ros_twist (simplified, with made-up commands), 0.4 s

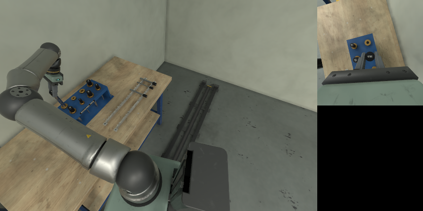R 620 -287 253, 20 43 -88, 90 -43 0, 26. Base. Camera -50 78 828, 14 -58 -80, -97 -24 0

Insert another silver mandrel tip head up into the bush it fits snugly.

twist: {linear: {x: 0.000, y: 0.000, z: -0.176}, angular: {x: 0.00, y: 0.00, z: 0.00}}
gripper: {position: 0.000}
cmd_vel: {linear: {x: 0.000, y: 0.000}, angular: {z: 0.000}}
